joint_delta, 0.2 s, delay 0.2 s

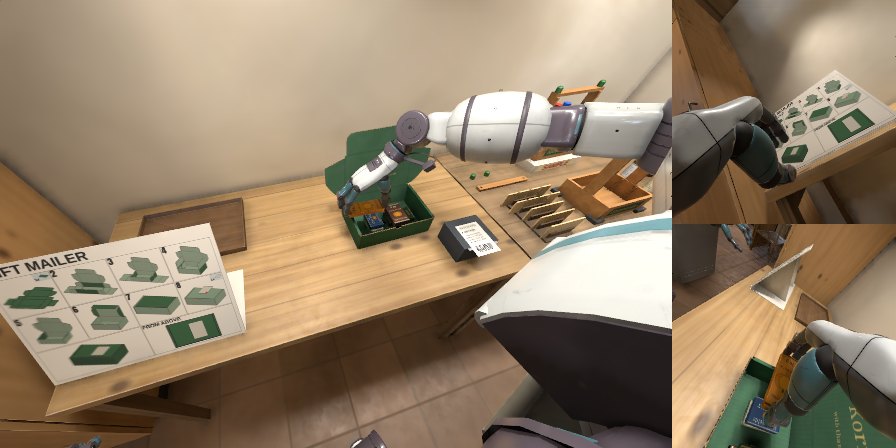R joints 83 84 -79 107 114 -50 -59, 560 -424 910, 0 0 -100, 37 93 0, 104, tips 22 -5 154, 29 120 155, 5 121 155. L joints -33 31 9 127 27 25 -1, 387 319 848, 84 -18 -50, -49 11 -86, 44, tips 21 -26 153, 30 -90 155, 6 -90 155. Torso joints 488. Base. Head -35 49. Camera 175 -44 1449, 53 -37 -76, -57 -82 0

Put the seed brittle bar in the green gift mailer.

R453516506406579455325485t502525502i499482502m500493500 L501499500500500498500501t500500500 B500500500
